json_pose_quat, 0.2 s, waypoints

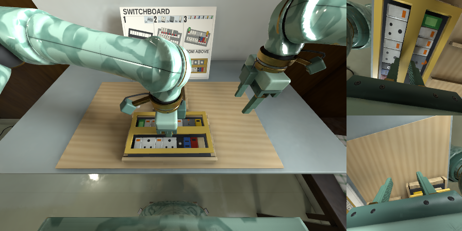R 463 -220 928, 0 0 -100, -100 0 0, 60. L 392 14 880, 0 -1 -100, 100 1 0, 24. Base. Head 0 54. Camera 215 0 1198, 58 0 -81, 0 -100 0
{"right": {"position": [0.463, -0.220, 0.928], "rotation": [0.002, 0.708, -0.706, 0.000], "gripper": 0.060}, "left": {"position": [0.392, 0.014, 0.880], "rotation": [0.002, 0.705, 0.709, -0.004], "gripper": 0.024}, "base": [0.000, 0.000, 0.000], "head": [0.000, 0.950]}

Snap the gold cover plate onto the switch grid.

{"right": {"rotation": [0.003, 0.711, -0.703, 0.000]}, "left": {"position": [0.392, 0.014, 0.864], "rotation": [0.001, 0.704, 0.710, -0.001], "gripper": 0.015}}
